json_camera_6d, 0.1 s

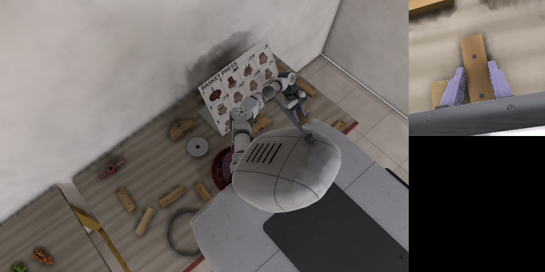R 466 -92 1570, 43 75 50, -78 59 -22, 35. Base. Camera 2147, -8 -44 -90
{"arm": {"position": [0.466, -0.092, 1.570], "rotation": [0.464, 0.294, -0.836, -0.776, 0.591, -0.223], "gripper": 0.035}, "base": [0.000, 0.000, 0.000]}

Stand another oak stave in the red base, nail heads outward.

{"arm": {"position": [0.465, -0.101, 1.553], "rotation": [0.488, 0.322, -0.811, -0.770, 0.596, -0.226], "gripper": 0.029}, "base": [0.000, 0.000, 0.000]}
